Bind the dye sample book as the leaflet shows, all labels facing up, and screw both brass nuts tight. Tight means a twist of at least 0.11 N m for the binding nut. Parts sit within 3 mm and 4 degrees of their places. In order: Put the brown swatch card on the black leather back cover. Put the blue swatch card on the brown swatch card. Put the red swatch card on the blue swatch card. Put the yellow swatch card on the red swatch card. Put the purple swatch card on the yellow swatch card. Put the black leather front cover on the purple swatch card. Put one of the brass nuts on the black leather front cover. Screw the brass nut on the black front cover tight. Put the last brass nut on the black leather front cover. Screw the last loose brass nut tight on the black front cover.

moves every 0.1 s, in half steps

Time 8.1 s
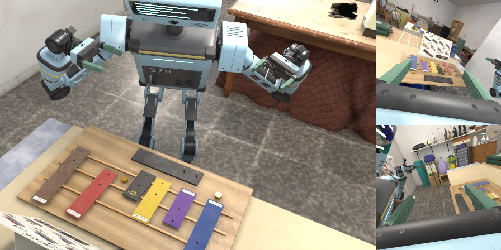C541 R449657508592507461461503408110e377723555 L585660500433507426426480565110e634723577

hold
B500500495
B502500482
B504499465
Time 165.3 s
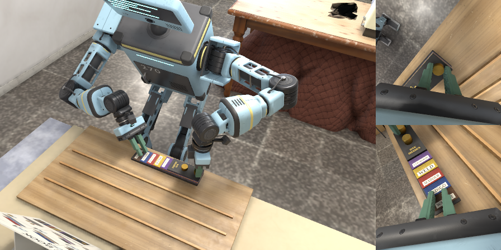C541 R479731470548574453430500428016e400722543 L530728448501600500499500400024e596660485

L498500500498608502500
L498500500498608500500
L498500500498608500500
L498500500498608500500e504502502
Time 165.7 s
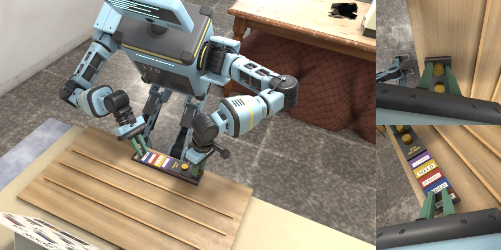C541 R479731470548574453430500428016e400722543 L530728448501600500428500431024e597661485

L498500500500608500500
L498500500500608502500
L500500500500608502500e504504502
L500500500500608500500
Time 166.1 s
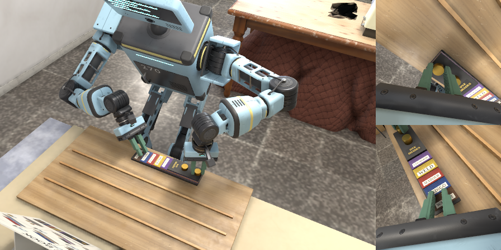C541 R479731470548574453430500428016e400722543 L530728448501600500400501494024e597662485

L500500500500608500500
L500500500500606502500e504504502
L500500500500606500500
L500500500500608500500e500500500
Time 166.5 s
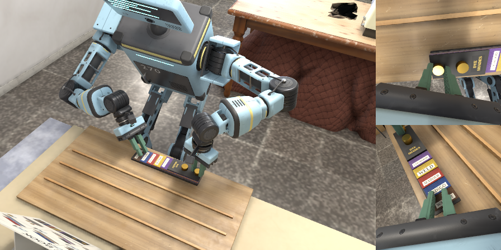C541 R479731470548574453430500428016e400722543 L530728448500600500433500574024e597663485

L500500500500608500500
L500500500498608500500
L500500498498606500500e504504502
L500500498498608500500
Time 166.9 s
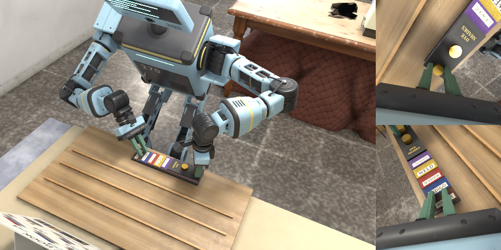C541 R479731470548574453430500428016e400722543 L530728448500600500506500600024e597663485

L500500498498608500500e500502500
L500500498498608500500
L500500498498608500500e504502502
L500500498498606500500
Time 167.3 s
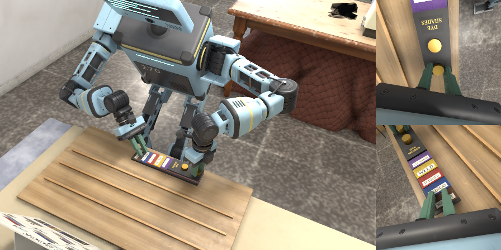C541 R479731470548574453430500428016e400722543 L530728448501600500576499565024e597664484

L500500498498606500500e504502502
L500500498498608502500
L500500498500608502500e502498502
L500500498500608500500
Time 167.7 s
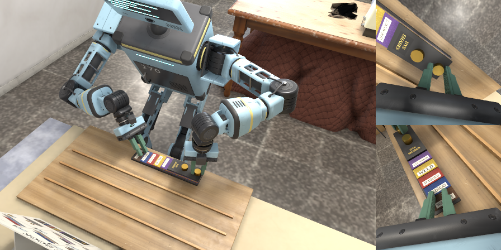C541 R479731470548574453430500428016e400722543 L530728448501600500600499501024e597664484

L500500498498608500500
L500500500500598500500
L500500500500582500500e502498502
L500500500500560500500
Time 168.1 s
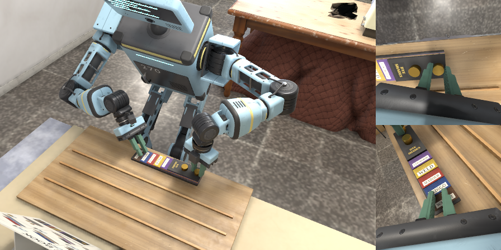C541 R479731470548574453430500429016e400722543 L530728448500600500570500428024e597665484

L500500500500538500500
L500500500500520500500
hold
hold
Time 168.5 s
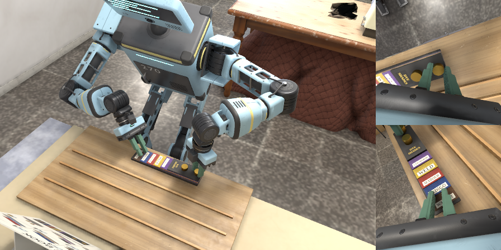C541 R479731470548574453430500428016e400722543 L530728448500600500555500417024e597665485

L500500500500500500515
L500500500500500500509
hold
hold
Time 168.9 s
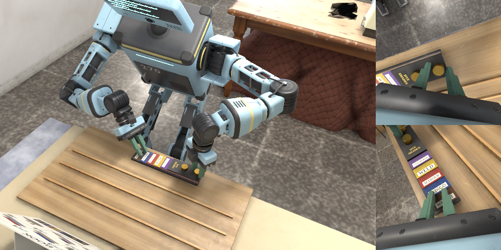C541 R479731470548574453430500428016e400722543 L530728448500600500555500416033e598665485

L500500498500492500500
L500500498500454500500
L500502498500416500500
L500502500500396500500e498496500
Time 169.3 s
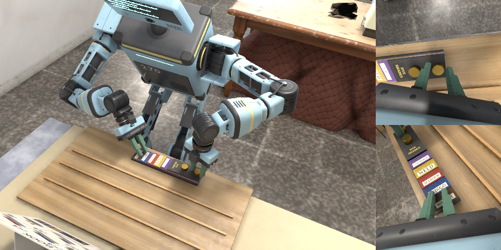C541 R479731470548574453430500428016e400722543 L530728448500600500579500438033e598666485

L500500500502392500500
L498500500502394502500e498494500
L500502500500394502500
L500500500500392500500
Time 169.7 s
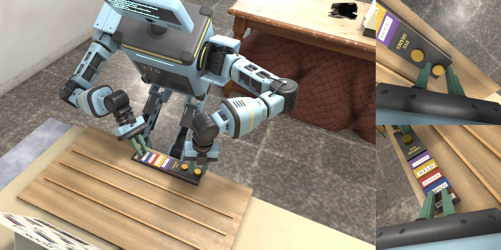C541 R479731470548574453430500428016e400722543 L530728448500600500599500512033e598664485

L500502500502392500500e498494500
L500500498502392500500
L500500498500392500500
L500500500500392500500
